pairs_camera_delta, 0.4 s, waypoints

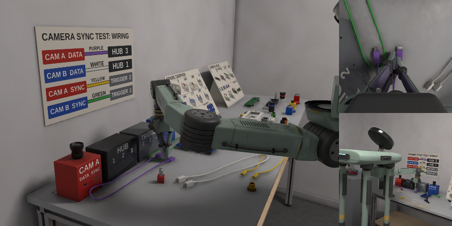R -10 153 1174, 9 98 19, 84 3 -54, 0. Base. Camera 1330, 0 -97 -25

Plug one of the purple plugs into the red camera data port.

position x=+0 y=+0 z=+0 rotation rx=+0.0 ry=+0.0 rz=+0.2 grip=+26
